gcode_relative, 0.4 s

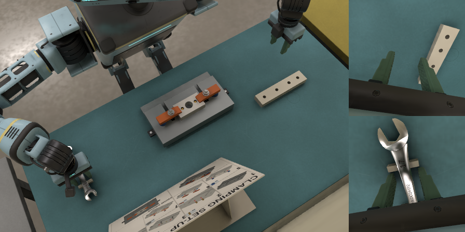R 441 -427 16, 5 0 -100, 1 -100 0, 40. L 420 371 132, 0 0 -100, 100 2 0, 42. Base. Camera 850 -239 1002, -40 17 -90, 51 86 -6

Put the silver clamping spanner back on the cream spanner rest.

T1 G91 G1 X-6.3 Y0.4 Z44.0 A0.1 B0.7 C0.0 S39.9
